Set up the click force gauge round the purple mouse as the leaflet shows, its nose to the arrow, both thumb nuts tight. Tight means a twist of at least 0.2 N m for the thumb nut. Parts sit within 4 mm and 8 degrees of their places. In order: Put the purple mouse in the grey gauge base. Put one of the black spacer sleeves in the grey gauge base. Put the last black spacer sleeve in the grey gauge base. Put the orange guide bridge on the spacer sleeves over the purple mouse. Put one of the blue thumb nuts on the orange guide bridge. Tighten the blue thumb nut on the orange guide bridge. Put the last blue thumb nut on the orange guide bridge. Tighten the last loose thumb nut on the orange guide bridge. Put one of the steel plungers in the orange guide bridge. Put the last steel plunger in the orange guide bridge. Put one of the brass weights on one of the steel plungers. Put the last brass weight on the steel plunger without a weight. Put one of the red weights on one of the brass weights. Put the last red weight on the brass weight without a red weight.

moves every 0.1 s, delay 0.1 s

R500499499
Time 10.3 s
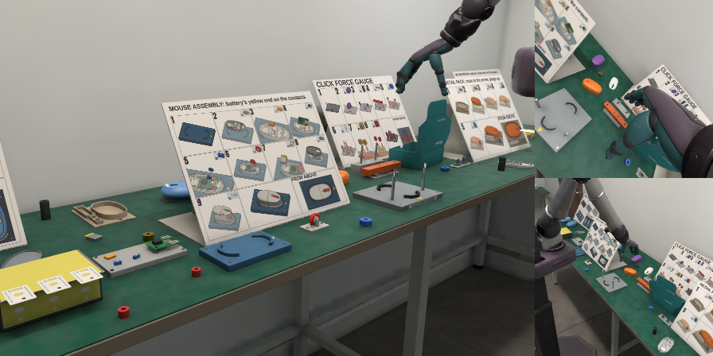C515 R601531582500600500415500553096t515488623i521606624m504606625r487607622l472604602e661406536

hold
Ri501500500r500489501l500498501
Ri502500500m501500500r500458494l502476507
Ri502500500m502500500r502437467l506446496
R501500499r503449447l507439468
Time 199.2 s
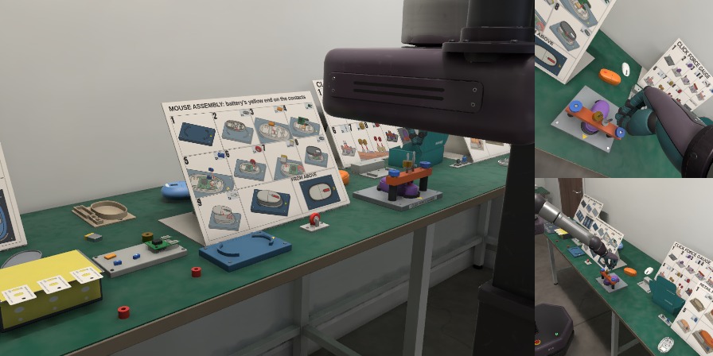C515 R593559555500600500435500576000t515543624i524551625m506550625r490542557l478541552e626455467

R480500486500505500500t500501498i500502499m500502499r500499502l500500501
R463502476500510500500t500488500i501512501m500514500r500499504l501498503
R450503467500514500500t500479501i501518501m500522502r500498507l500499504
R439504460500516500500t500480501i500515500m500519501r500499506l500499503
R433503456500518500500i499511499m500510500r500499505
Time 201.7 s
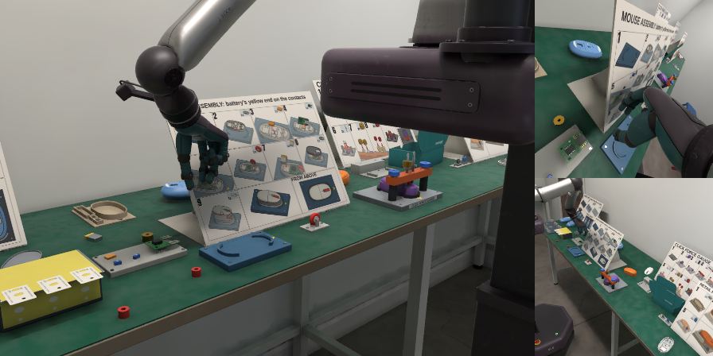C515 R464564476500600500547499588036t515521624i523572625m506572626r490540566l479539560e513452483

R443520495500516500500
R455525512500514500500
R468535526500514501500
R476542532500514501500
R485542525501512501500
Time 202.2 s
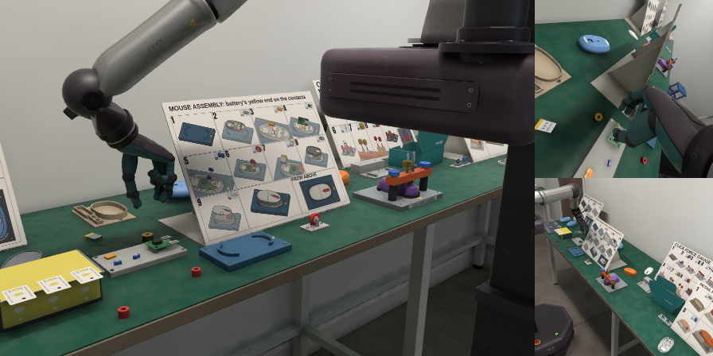C515 R442576478501600499567500574036t515521624i523572625m506572626r490540566l479539560e495473472

R493536515501508501500
R498523506501504501500
R501511502
hold
hold
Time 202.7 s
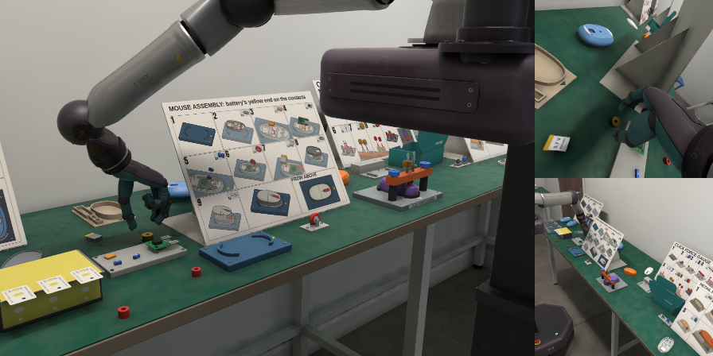C515 R440586482501600500573499569036t515521624i523572625m506572626r490540566l479539560e492483469

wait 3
R503499501
hold
hold
R502499500
hold
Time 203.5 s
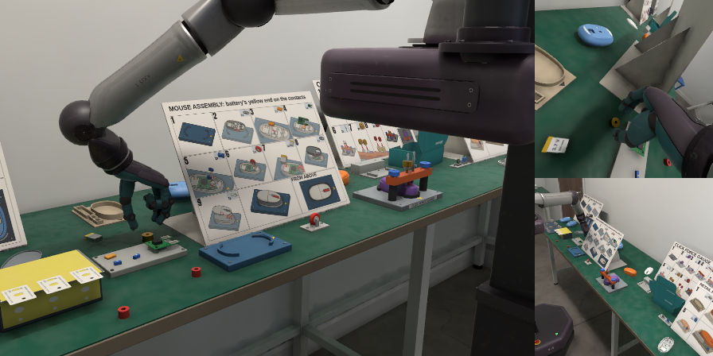C515 R440586482500600500573500569036t515521624i523572625m506572626r490540566l479539560e493483469

hold
R502504499500501500500
R502509499
R502514498
R502516499
R502514499
R501511499
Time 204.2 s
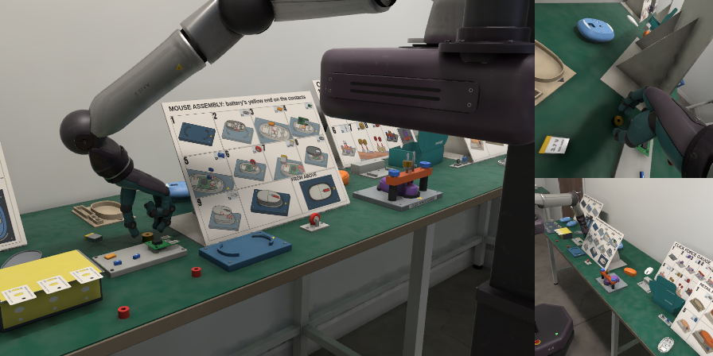C515 R441591482501600500573499568036t515521624i523572625m506572626r490540566l479539560e492486468

R501507500
R501503500
hold
hold
Rt500505500i500496500m500495500
hold
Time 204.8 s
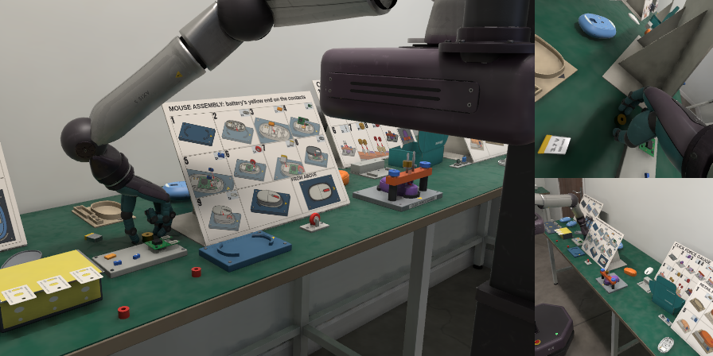C515 R440593482500600500573499568036t515521624i523572625m506572626r490540566l479539560e492488467

Rt500505500i500496500m500495500
Rt500504500i500496500m500494500
Rt500504500i500496500m500495500
Rt500504500i500496500m500494500
Rt500504500i500496500m500494500
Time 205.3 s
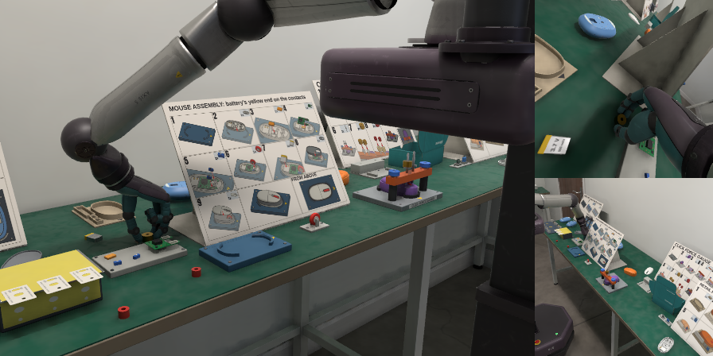C515 R441593482501600500573499568020t515529624i523565625m506563626r490540566l479539560e492488467

Rt500504500i500496500m500494500
R501497500t500499500i500496500m500500499
R501488500i500496500
R501477499t500504499i500500499m500496499
R504462495t500511498i500499500m500493499r500500499l500500499
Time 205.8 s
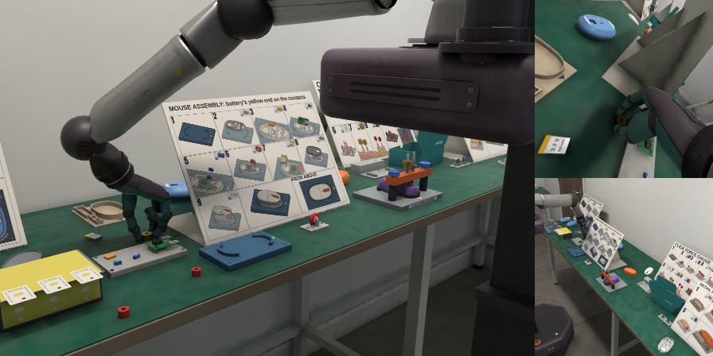C515 R441592482501600500573499568017t515528625i524560625m506561625r490540566l479539560e492487467

R507453488t500510498i500499500m500494499r500500497l501500497
R514456476t500505499i500499500
R522466466t500503499i500498499m500497499r500500497l501500497
R499508505t500500501i500496500m500496500r500500503l500500502
Ri500497501m500497501r500500503
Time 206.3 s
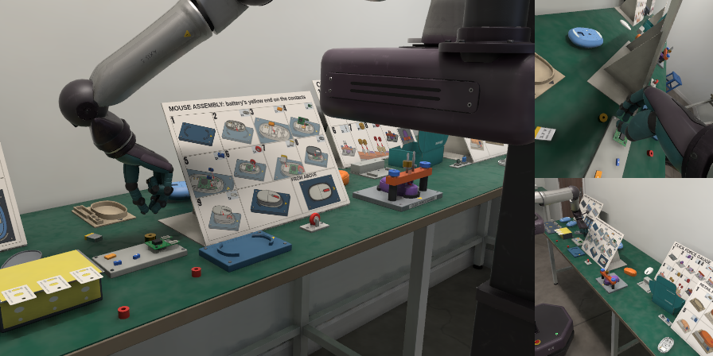C515 R445576474500600500573500568003t515538623i524558625m506554624r490540563l479539556e495474472

Rt500500502i500497501m500497501
Rt500503500i500495500
Rt500504500i500494500
R501500501t500492500i500508500m500512500
R499504505500500501500t500481500i500518500m500517499
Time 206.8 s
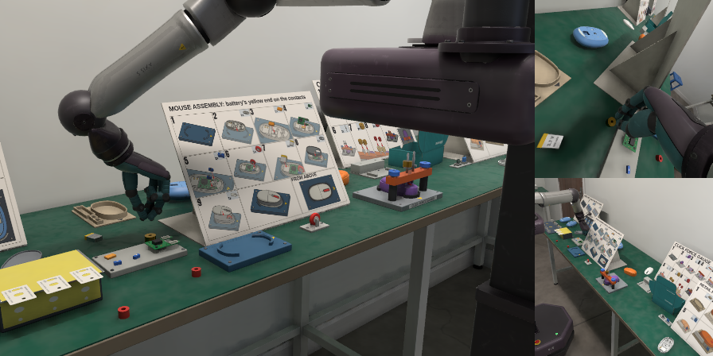C515 R442582480501600500573499568000t515539624i524553626m506553625r490540566l479539559e493478470

R497508507m500518500
R497512506i500512499m500512500
R498512504
hold
R501503501i500501500
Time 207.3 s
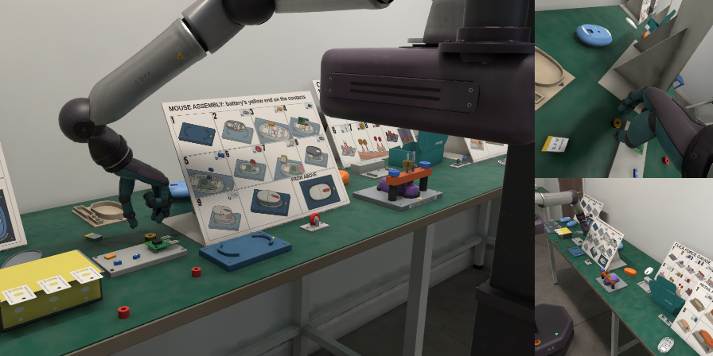C515 R440586482500600500573500568036t515521624i524572625m506572625r490540566l479539559e493482469

hold
hold
R504501499
R505503497
R507505496
R506507496500499501500
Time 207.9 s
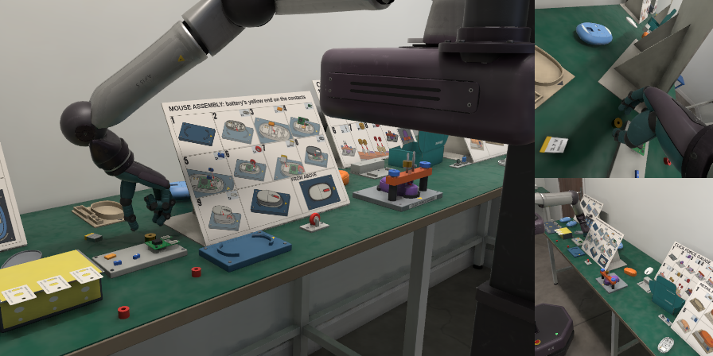C515 R441587482500600500573500568036t515521624i524572625m506572625r490540566l479539559e493483469

R505511497
R503513498
R502513499500500500500
R501510500
R501506500
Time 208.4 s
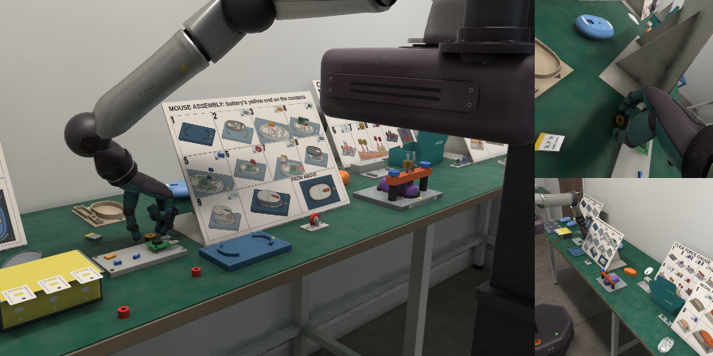C515 R442592481499600500573500569036t515521624i524572625m506572625r490540566l479539559e493485469

R502503500
hold
hold
Rt500505500i500496500m500495500
hold
Ri500496500
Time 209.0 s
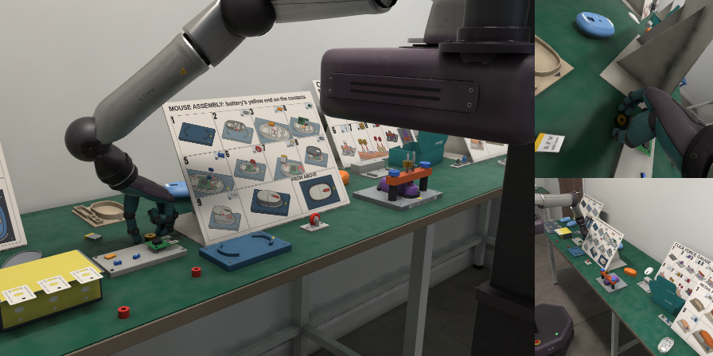C515 R442593481499600500573500569035t515522624i524571625m506571625r490540566l479539559e493486468

Rt499504500i500496500m500495500
Rt499504500i500496500
Ri500496500m500495500
Rt500504500i500496500m500495500
Rt500504500i500496500m500495500
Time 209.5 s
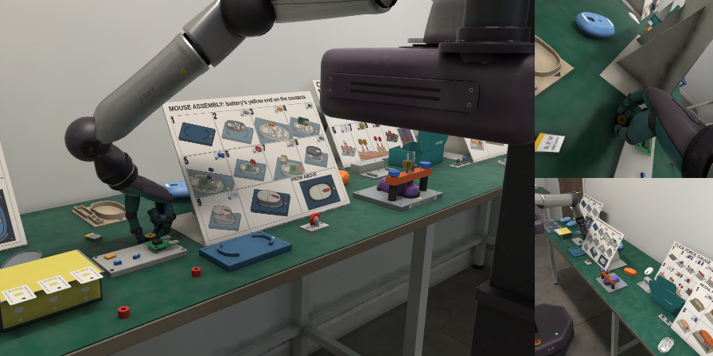C515 R442593481499600500573500569021t515529624i524565625m506563625r490540566l479539559e493486468

Rt500504500i500496500m501500500
Rt500499500i500495500m500501500
R501498500i500495500
R501489500t500505499i499499500m499496499
R501477499t501512497i499499499m500494498r500500498l500501498
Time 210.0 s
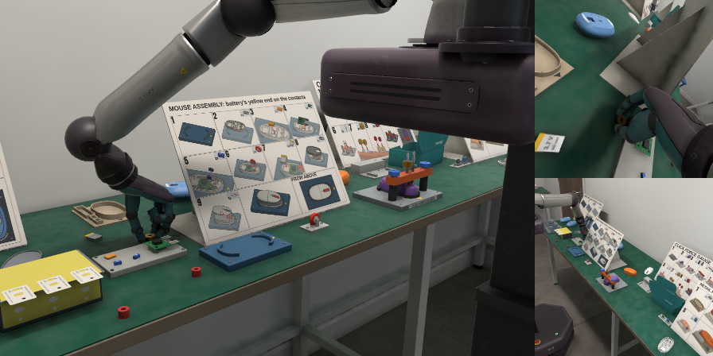C515 R442593481499600500573500569017t515529625i524559626m506563626r490540566l479539559e493486468

R502459495t501508498i499501499m500496499r500500497l500500497
R504446490t501507498i500499499
R507441481t500507498i500497499m500495498r500500497l501500498
R512445475t500508498m500494498r500500497l501501498
R523456478t500509498i499496499m499493497l501501498
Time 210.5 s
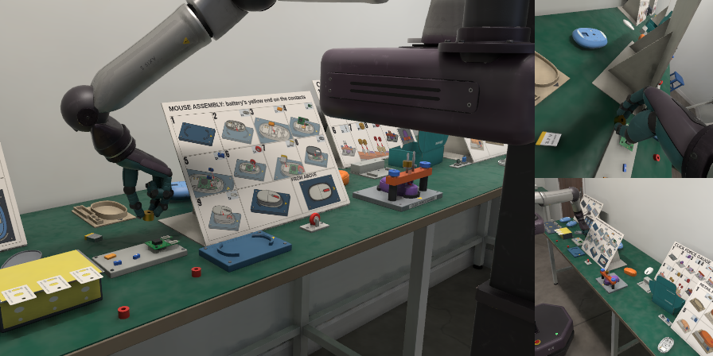C515 R443577478499600500573500569014t516532624i524560625m506562626r490540563l479539556e495474472

R536466489t500510497m499493497r500500497l500500498
R553475506t500511497l500500498
R565481520r500501497l500500498
R573485531t499511497l500501498
R574488537e558473531
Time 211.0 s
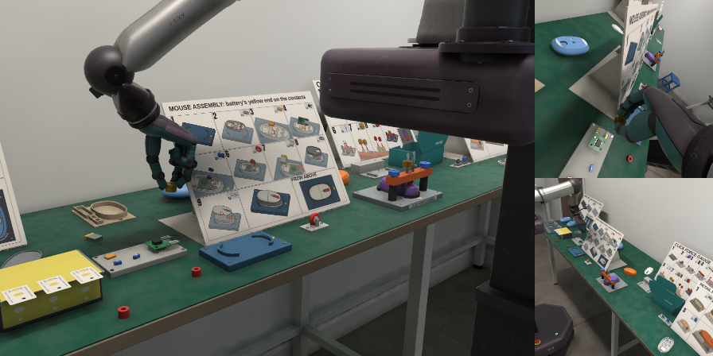C515 R461563477499600501573500569014t516532624i523559625m506561626r490540558l479540553e510455482

R574491540r499501499l500501499e560474527
R574493540e561475522
R574493541500496499500e561473516
R574494541500490499500r500501499l500501499e563472511
R574494542500482500500e565469505
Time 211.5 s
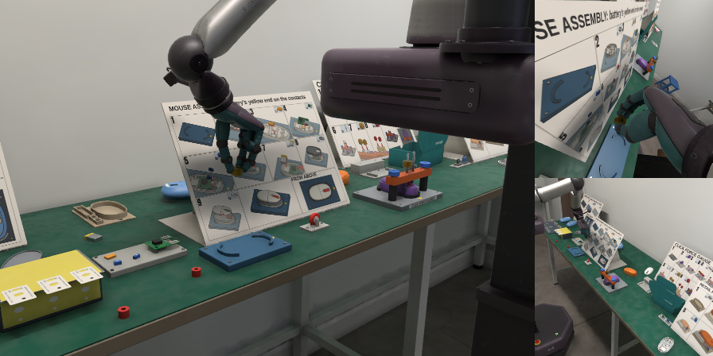C515 R488560492499600500572501569014t515532624i523559625m506561626r490541557l478541552e530446490

R574494542500475500500e568467499
R574493542500471500500e570467493
R573492542500469500500e571468487
R573492543500469500500e571471482
R573492543500469500500e570474477
